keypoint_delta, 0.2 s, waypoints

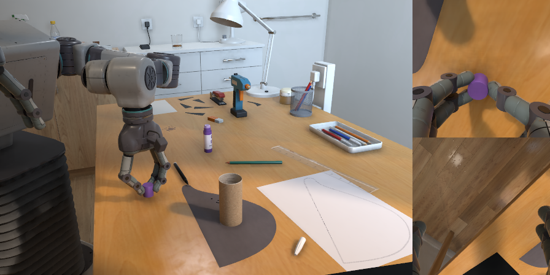R -315 157 445, 0 100 0, 47 0 88, 126, tips 0 -75 146, 12 74 147, -12 74 147. L -141 354 640, 0 100 0, -77 0 -64, 12, tips 0 14 144, 12 -16 146, -12 -15 146. Camera 390, -1 36 93, 100 3 0

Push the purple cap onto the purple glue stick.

R500500500500500500500500500 L500484500510500508490500492t500479490i500519492m500518493
